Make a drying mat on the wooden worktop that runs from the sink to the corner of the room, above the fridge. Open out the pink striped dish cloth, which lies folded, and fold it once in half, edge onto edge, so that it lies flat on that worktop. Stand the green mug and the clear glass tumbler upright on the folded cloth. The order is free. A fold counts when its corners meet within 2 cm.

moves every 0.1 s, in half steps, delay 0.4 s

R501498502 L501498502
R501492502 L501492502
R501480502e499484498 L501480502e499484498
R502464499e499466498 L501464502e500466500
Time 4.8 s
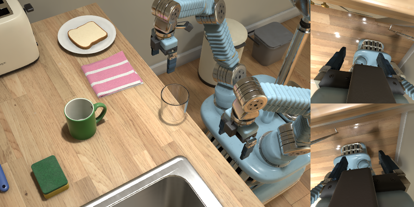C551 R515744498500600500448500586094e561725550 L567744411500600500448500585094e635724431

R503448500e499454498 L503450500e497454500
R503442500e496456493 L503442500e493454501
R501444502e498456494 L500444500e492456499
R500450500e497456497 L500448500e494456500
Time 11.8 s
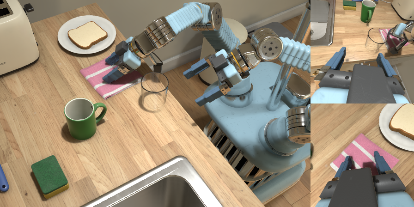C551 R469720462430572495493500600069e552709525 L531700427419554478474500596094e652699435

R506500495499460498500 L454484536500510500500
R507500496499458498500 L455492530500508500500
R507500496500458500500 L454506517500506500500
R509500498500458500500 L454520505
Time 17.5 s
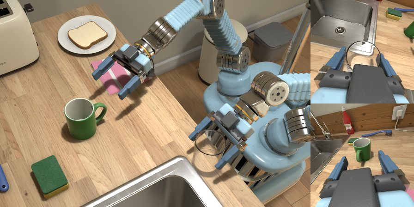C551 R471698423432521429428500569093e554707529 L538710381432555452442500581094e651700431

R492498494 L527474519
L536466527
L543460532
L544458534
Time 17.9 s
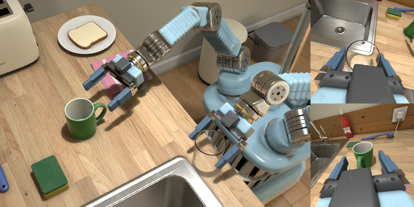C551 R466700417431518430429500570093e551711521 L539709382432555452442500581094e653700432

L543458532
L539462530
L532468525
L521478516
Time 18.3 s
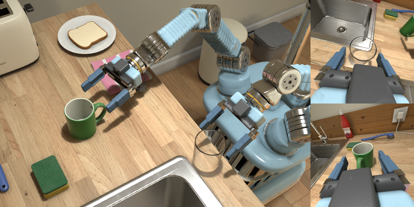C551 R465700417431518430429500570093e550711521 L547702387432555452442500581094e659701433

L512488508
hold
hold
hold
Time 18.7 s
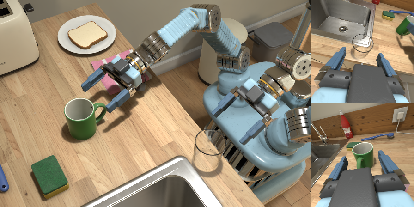C551 R465700417431518430429500570093e550711521 L553696392432555452442500582094e663701434

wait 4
R495498497
R487500487
R476504478500502500500
R470504470
R466506469
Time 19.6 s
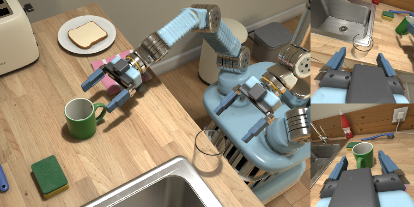C551 R465700417431518430429500570093e550711520 L554696392432555452442500581094e663701434

R466506469
R474502475
R480502483
R491498492
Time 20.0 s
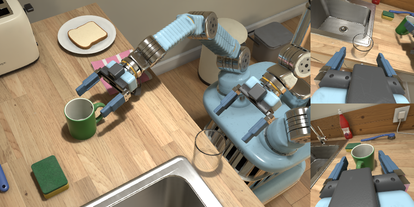C551 R459701411430519431429500571093e545718511 L553696392432555452442500581094e663701434

R496498498
hold
R501496504500500500473
hold
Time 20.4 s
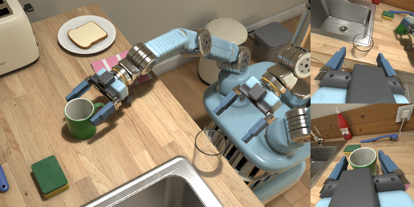C551 R455702407430519431429500571093e542727502 L554696392432555452442500581094e663701434

hold
R501498502
hold
hold
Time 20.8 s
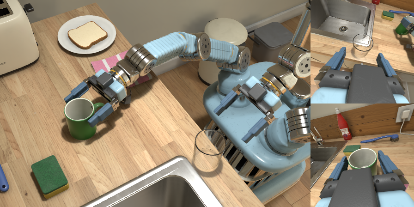C551 R455702407430519431429500571079e542727502 L554696392432555452442500581094e663701434

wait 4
R506494500498500501500
R513488500500498503500
R528480492497496503500
R541472484497494503500
R561478467497490503500
R571486454498486501500
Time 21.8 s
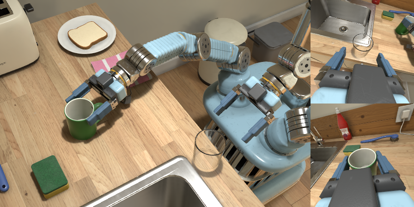C551 R455702406430518431429500571079e542727502 L553696392432555452442500581094e663701434

R577492446498484501500
R580496443500484500500
R580496443500486500500
R579496444500486500500
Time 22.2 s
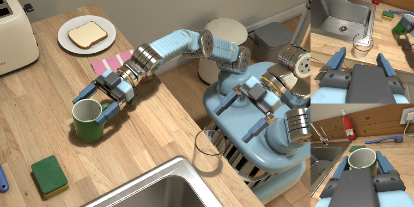C551 R464699401434516427426500567079e546723503 L554696392432555452442500581094e663701434

R567500449500486500500
R553504458500488500500
R532510470
R519512482500496500500
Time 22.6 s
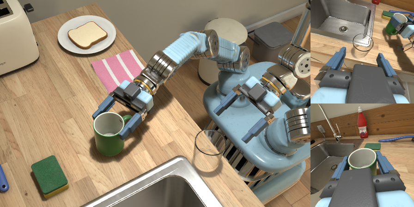C551 R481699388443517420419500558079e551723498 L554696392432555452442500581094e663701434

R508510491502498499500
R503506497
L501496504
R501500502500500500515
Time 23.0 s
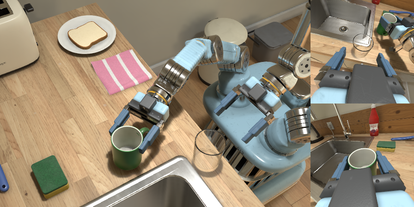C551 R489701381447517417416500554079e553725494 L554696392432555452442500581094e663701434

hold
hold
hold
hold
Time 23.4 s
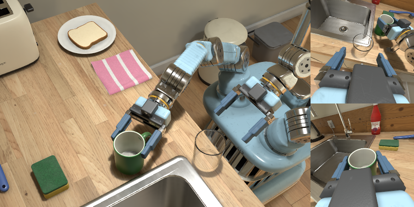C551 R489702380448518417415499553085e553726493 L554696392432555452442500581094e663701434

R506494510
R512490521
R522484536e500454560
R530482551
R535478567502500499500
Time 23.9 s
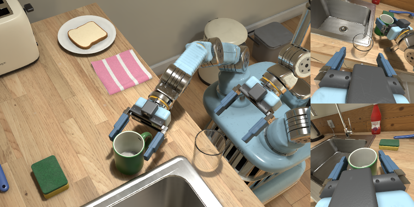C551 R489703380448518417415500553094e553725494 L554696392432555452442500581094e663701434

R536476580505502496492
R528476589511506491500
R514478595517508489489
R500486602524512482500
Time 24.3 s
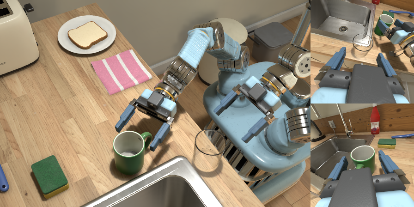C551 R495700389448518417415500553094e555714508 L554696392432555452442500581094e663701434

R489494608529514478490
R483504608531516474500
R478512607531518474491
R477520606532518473500
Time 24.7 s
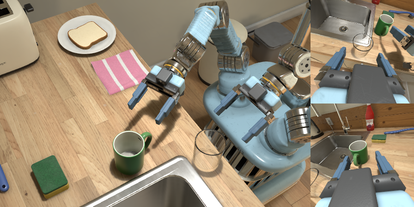C551 R498696410444533424419500559069e558706523 L554696392432555452442500582094e663701434

R474528606531518471491
R474530606530518470500
R474530606528518471494
R469530607527518473500
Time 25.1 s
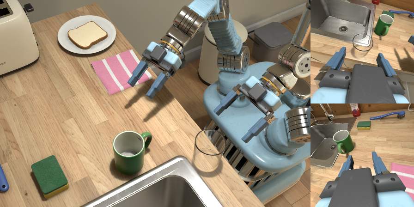C551 R494698428444553437426501567057e559704528 L554696392432555452442500581094e663701434

R465532608525518474495
R458534608523518475500
R454534607519518476497
R453534602518516477500
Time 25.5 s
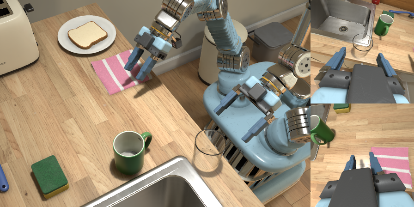C551 R489705448449573455435501576042e557705530 L554696392432555452442500582094e663701434

R455536593516514479500
R467536570513512481500
R477534548510508484500
R489524525507504489500
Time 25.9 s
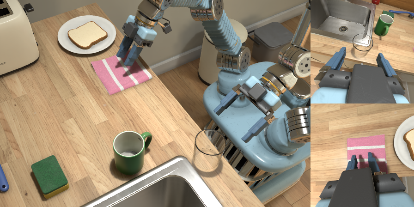C551 R479712472459587473445500584034e552707532 L553696392432555452442500582094e663701434

R495516512505502493497
R500508503503502497497
hold
hold
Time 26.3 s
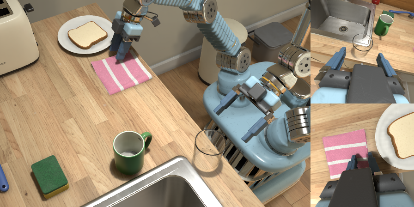C551 R475718480466592480450500586034e547710532 L553696392432555452442500581094e663701434

hold
hold
hold
R504498499
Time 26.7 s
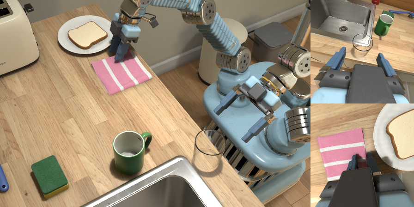C551 R474720480467593481450500587031e546710531 L553696392432555452442500581094e663701434

R506500498
hold
hold
R500498500
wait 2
R501498502
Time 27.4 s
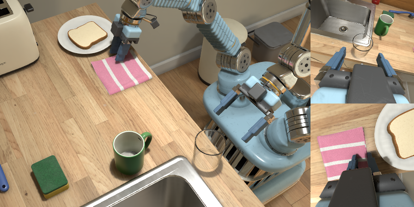C551 R475720480467593481450500587031e547710532 L553696392432555452442500581094e663701434

R501500502
R501504502
R501504502
R503504503
R503504503
R501496502
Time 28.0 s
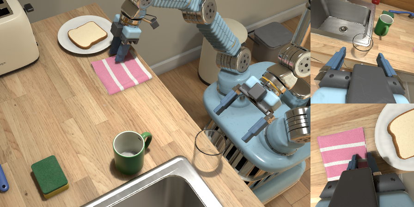C551 R475721480467592481450500587031e547710532 L553696392432555452442500581094e663701434

hold
R500498500
hold
hold
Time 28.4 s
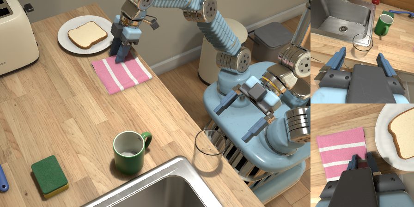C551 R475721480467592481450500587031e547709533 L554696392432555452442500581094e663701434

hold
R503496500504500502500
R503496500508500504490
R503496497507500505490
R505498496503500503490
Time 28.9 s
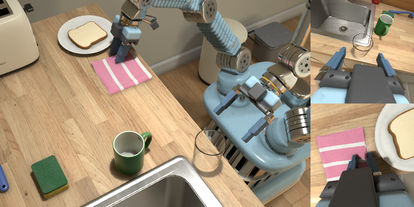C551 R475721480467592481450500587031e547710533 L553696392432555452442500581094e663701434

R506498492500500500494
R506498492500498500491
R506496492
R506496492500500500495
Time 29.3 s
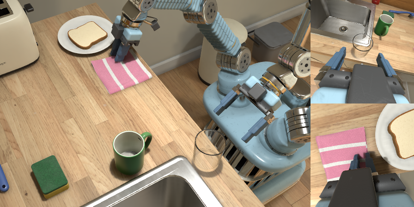C551 R475721479465592485450496587019e548710531 L553696392432555452442500581094e663701434

R506496492500500500495
R505496493
R505494496
R503494497
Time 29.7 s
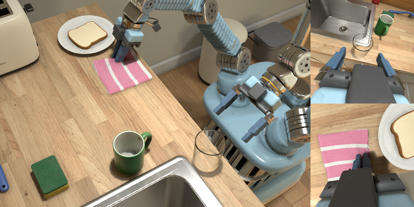C551 R476721477465592484450496586002e548710530 L554696392432555452442500581094e663701434

R503482495494500502500
R507468489490500506500
R508458488488500510500
R507458486488500510500
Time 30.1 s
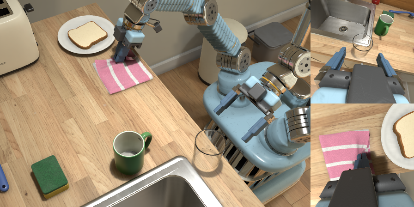C551 R477721476465592485450495586002e548710529 L553696392432555452442500581094e663701434

R504474492491500508500
R502488496
hold
hold
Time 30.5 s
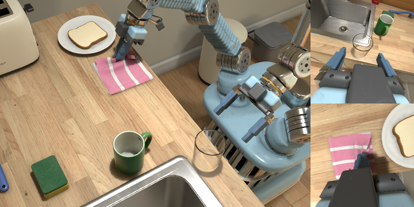C551 R478714474460589478450499587002e550709529 L554696392432555452442500581094e663701434

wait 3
R507484496498500504500
R513468487495500507500
R521446475492500515500
R529432463488500520500
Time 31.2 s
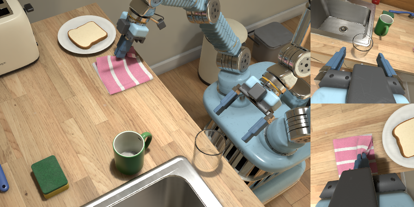C551 R478713473459588476450500586002e550708530 L553696392432555452442500581094e663701434

R538426449485500526500
R543432436483500527500
R546446425483500527500
R548460418485500526500
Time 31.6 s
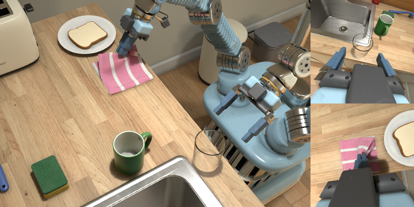C551 R481704468451583472450500586002e553707527 L553696392432555452442500581094e663701434

R551480415490500519500
R550500414492500512500
R549518415
R547534419
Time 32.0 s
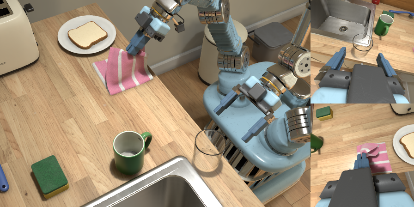C551 R490693454437569464450500587002e561704525 L554696392432555452442500581094e663701434

R543550427
R537562435
R530568449
R525568461
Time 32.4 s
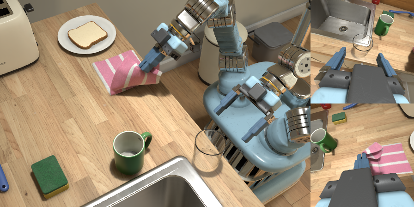C551 R500696436434565462450500587002e565705518 L554696392432555452442500581094e663701434

R516562476
R511552485
R506536495
R504522499500500500516
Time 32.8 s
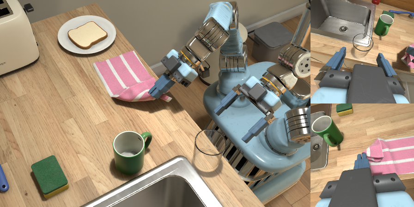C551 R506710425434564462450500587002e567705517 L554696392432555452442500581094e663701434

hold
hold
hold
R501498502
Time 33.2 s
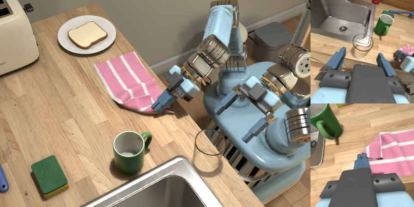C551 R507719422434564462450500587012e567704519 L554696392432555452442500581094e663701434

R506496492
R511492483
R512476477495500504500
R510460481492500509500
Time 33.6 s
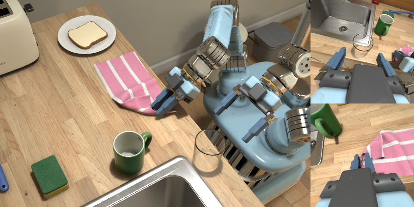C551 R507719422434564462450500587018e567704519 L554696392432555452442500581094e663701434

R504452492489500512500
R500454503491498511500
R494468515494494505500
R494482524500488500500
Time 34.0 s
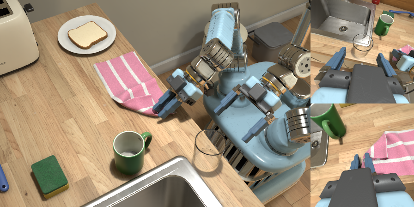C551 R510714418431561460450501587018e568705515 L554696392432555452442500581094e663701434

R489488540505478496500 L500498506500504500500
R487486556508468494503 L498498510500508497492
R483484569509460492500 L494498518500516497500
R482484572512458493503 L491500523500522494492
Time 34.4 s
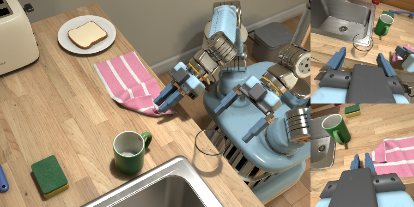C551 R509709420431558456447502585018e568704518 L554696392432555452442500581094e663701434

R482484572512458493500 L492502528500528494500
R484484574511458491500 L490504532502534493492
R483484577511458491500 L490504535502536493500
R484488574509458492500 L489504533501536492492
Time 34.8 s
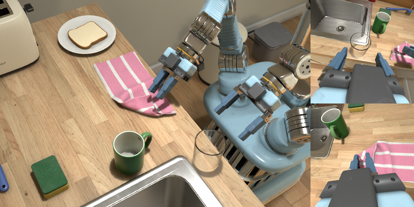C551 R505707432446563444428499569022e564702533 L552696395429557459450501587078e663701434

R481496576508456494503 L490504532501536492500
R476504580505456496500 L491506533502536493492
R476508583503456497500 L493504535502536493500
R476514583502456499500 L491506533502534493492
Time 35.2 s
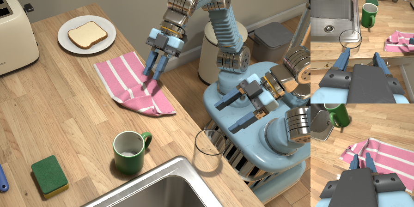C551 R502705446467570437411499546022e560702542 L550698401424561477472502596062e662701433

R474514584500454500500 L493504532502534493500
R474514584500456500500 L493504532502534493494
R476514583502458499503 L495504528501532492500
R476516577502460499500 L496504524500528494500
